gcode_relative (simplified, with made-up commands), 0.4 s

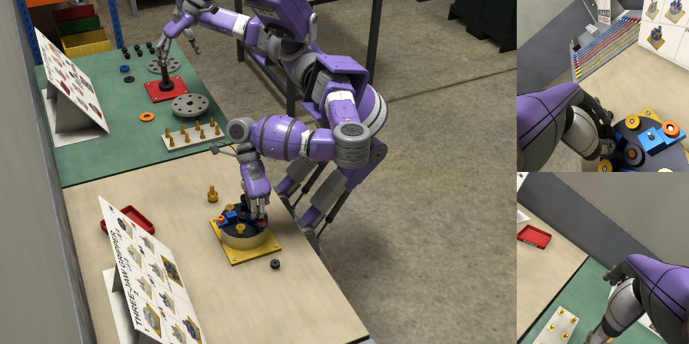R 422 -156 331, 0 0 -100, 100 0 0, 96, tips 15 -12 123, 21 106 124, 4 106 125, -13 107 122. L 427 390 123, 0 0 -100, -4 -100 0, 21, tips 16 -28 124, 25 -65 125, 7 -63 125, -10 -43 56. Base. Camera 888 1447 1211, -32 -70 -64, -90 43 -2

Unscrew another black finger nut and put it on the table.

T2 G91 G1 X0.5 Y0.9 Z1.1 A-0.1 B0.1 C-43.6 S29.4
T2 M100 (thumb) -0.2 5.7 0.0
T2 M100 (index) -0.5 -5.4 0.2
T2 M100 (middle) -0.8 -6.3 0.1
T2 M100 (ring) 0.0 0.6 2.0
